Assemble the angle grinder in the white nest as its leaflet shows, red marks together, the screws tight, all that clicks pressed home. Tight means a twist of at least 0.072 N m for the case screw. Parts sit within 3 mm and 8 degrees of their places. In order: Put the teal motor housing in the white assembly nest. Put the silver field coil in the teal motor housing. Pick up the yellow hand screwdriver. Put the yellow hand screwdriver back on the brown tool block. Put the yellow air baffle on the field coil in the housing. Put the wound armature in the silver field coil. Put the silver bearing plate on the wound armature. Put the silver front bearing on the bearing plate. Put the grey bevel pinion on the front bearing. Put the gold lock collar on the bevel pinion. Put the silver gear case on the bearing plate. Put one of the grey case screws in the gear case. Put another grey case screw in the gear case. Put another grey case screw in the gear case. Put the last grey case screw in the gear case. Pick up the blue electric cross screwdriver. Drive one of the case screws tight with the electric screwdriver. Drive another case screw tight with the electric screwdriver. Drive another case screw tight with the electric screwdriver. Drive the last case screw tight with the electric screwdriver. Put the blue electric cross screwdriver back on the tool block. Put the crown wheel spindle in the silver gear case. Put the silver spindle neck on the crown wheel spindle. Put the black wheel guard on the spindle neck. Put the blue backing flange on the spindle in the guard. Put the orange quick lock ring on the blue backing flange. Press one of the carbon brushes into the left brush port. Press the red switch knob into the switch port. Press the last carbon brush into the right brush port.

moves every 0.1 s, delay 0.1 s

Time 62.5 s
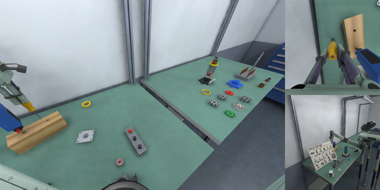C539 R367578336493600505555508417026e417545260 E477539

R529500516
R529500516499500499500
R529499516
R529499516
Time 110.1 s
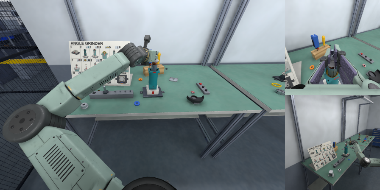C539 R519553405544526586589500455008e432564291 E509539

R500501500
R500502500
R500503500
R500499500500500500500
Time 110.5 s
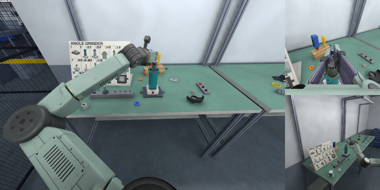C539 R519553405544526586589500455008e431565291 E509539

hold
hold
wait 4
R501498499
R501497498501501500500
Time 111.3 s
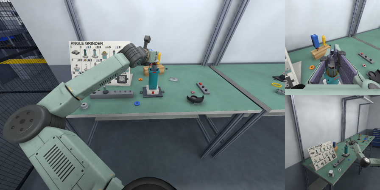C539 R519553404544526586589500455008e431564291 E509539

hold
hold
R500499499
R500501499
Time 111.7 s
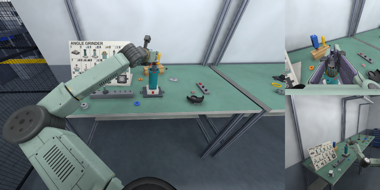C539 R520552404545526586589500454008e431564291 E509539

R500502499
hold
R500502500
R500503500
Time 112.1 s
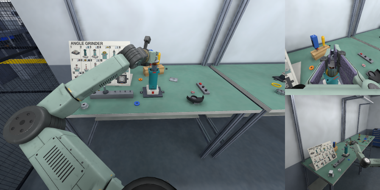C539 R520553404545525586589500454008e431565291 E509539

R500499500500500500500
hold
hold
hold
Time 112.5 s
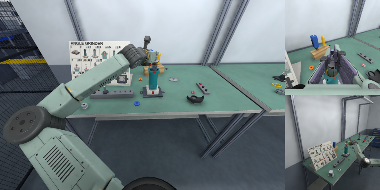C539 R520553404545525586589500454008e431565291 E509539

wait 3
R499498500500500500500
R499497500
R499497499
R499497499
R499498499
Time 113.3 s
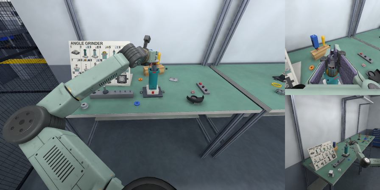C539 R519552404545526586589500454008e431565290 E509539

R499499500
R500501500
hold
R500501499
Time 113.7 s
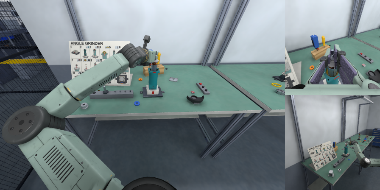C539 R519553404545526586589500454008e431565290 E509539

R500501499
R500503499
R500506500
R500499500
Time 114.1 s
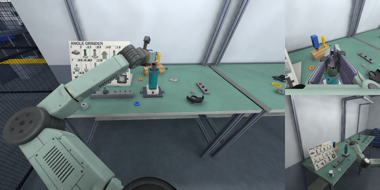C539 R519553404545525586589500454008e431566290 E509539

hold
hold
hold
hold
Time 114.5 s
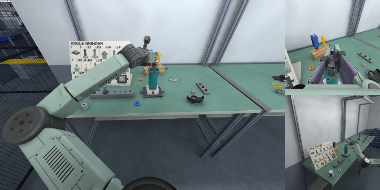C539 R519553404545526586589500454008e431565290 E509539

hold
hold
R499501500
R499503500
R500504499
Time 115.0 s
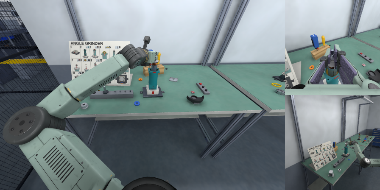C539 R519553404545526586589500454008e431566290 E509539

R500505499
R500505499
R500505500
R500503500
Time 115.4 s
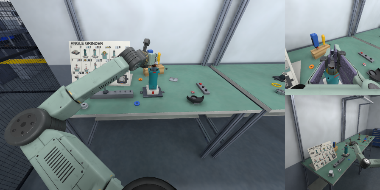C539 R519556404545525586589500454008e430567290 E509539

R500502499
R500501499
hold
R500500500
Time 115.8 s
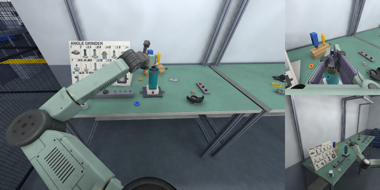C539 R519557404545526586589500454008e430568290 E509539

R500501499
R500503499
R500504500
R500499500500500500500
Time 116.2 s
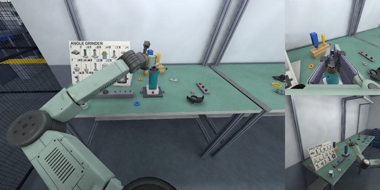C539 R519558404545525586589500454008e430569290 E509539

R500499500499500500500
hold
R500499500
hold
hold
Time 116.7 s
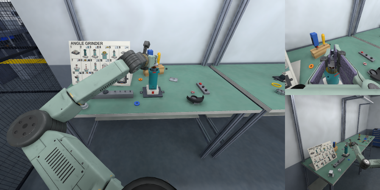C539 R519558404545525586589500454008e430569290 E509539

hold
R500498500
R501497500
R501497500500500500500
hold
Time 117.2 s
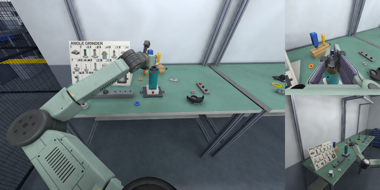C539 R519557404545526586589500454008e430569291 E509539

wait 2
R500500500
hold
R500501499
hold
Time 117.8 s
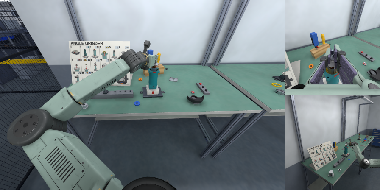C539 R519558404545526586589500454008e430569291 E509539

R500501499
R500502500
R500504500
R500499500500500500500
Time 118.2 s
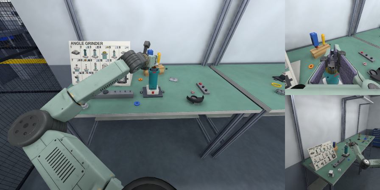C539 R519558404545525586589500454008e430569291 E509539

hold
hold
hold
hold
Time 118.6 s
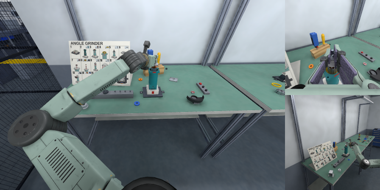C539 R519558404545525586589500454008e430569291 E509539

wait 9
R499496499
hold
R499497499500500500500
hold
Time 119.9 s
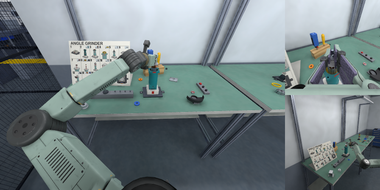C539 R519557404545525586589500454008e430569290 E509539

R500501499
R500502499
hold
R500500500
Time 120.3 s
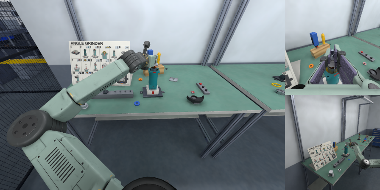C539 R519558404545526586589500454008e430569290 E509539

R500500500
R500501499
R500501499
R500501499
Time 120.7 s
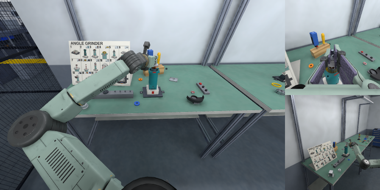C539 R519559403545526586589500454008e430570290 E509539

R500502500
R500504500
R500505499
R500504499
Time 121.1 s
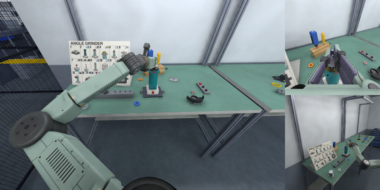C539 R519561404545526586589500454008e430571290 E509539

R500504499
R500505500
R500505500
R500505499
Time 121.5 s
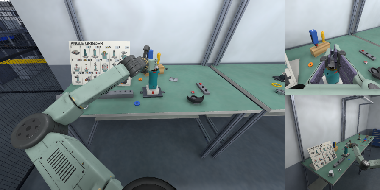C539 R519563404545525586589500454008e430573290 E509539

R500504499
R500504500
R500504500
R500505499
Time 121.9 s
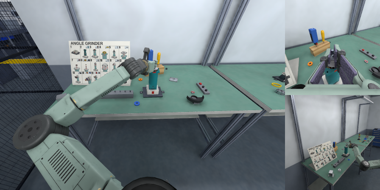C539 R519566404545526586589500454008e429575290 E509539

R500505499
R500504499
R500504499
R500505499
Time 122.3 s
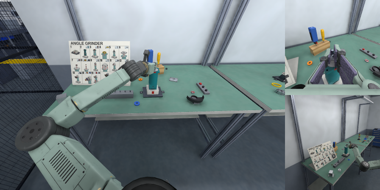C539 R519568404545525586589500454008e429577290 E509539

R500505500e499500499
R500504500
hold
R500499500500500500500
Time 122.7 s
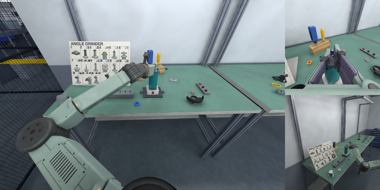C539 R519570404545525586589500454008e429578290 E509539

R500498500
hold
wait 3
R500499500500500500540
R499498499500500500540
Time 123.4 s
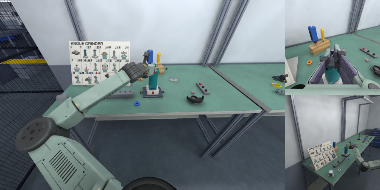C539 R519570404545525586589500454008e429577290 E509539

R499499499499500500540
R500500500499500500540
R500501500500500500538
R500500500
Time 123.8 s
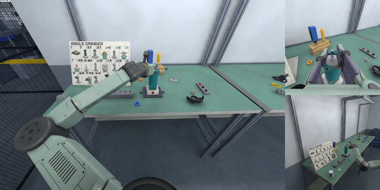C539 R519569404545526586589500454030e429577290 E509539

hold
hold
hold
hold
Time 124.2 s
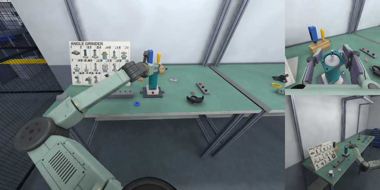C539 R519569404545526586589500454060e429577290 E509539

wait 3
R496499493
R492496485
R489493479
R489493478
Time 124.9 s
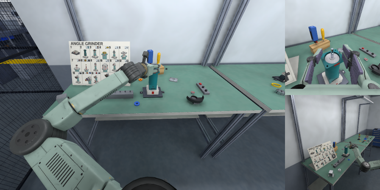C539 R517568400545526586589500454060e427577287 E509539

R497497480498500505500e494485485
R510503482496501510500e501471495
R520506484495503513500
R523508485494504515500
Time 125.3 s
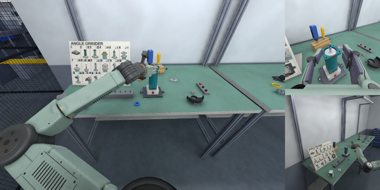C539 R517567391543531585588505453060e425571281 E509539

R527510484492506516500
R532513482491508518500
R536516483490511519500e525469523
R540519484488514519500e529485535
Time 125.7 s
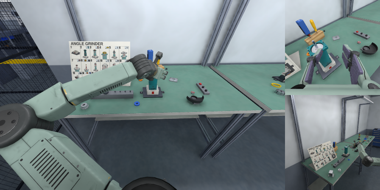C539 R529572384540550576581520444060e431555286 E509539

R543522486487516519500e533493541
R545523488488518518500e538496543
R548523491488520517500e543506547
R549524493489521516500e549508546
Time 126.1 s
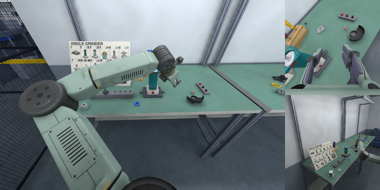C539 R547581379538574556558528423060e445551302 E509539

R547524496491520517500e553501539
R548521496493521518500
R548518496494520518500
R547517496495519518500
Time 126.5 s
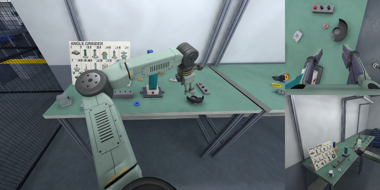C539 R571592376529591529519525405060e476551324 E509539

R542514496496517518500
R537511495497515516500
R524506497499510511500
R509502499
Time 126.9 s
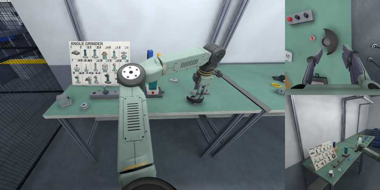C539 R587597375513597518492519402060e497551329 E509539

hold
R499500500
hold
hold
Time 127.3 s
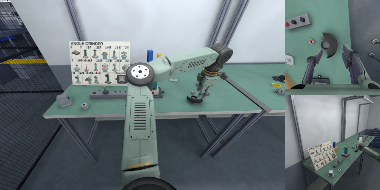C539 R589598375509598518488519403060e501550329 E509539

hold
R500502501
R501503501
R500502501
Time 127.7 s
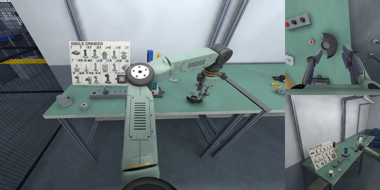C539 R589598375509598518488519403060e501550329 E509539

hold
R500500500
hold
B502501500
B509503500
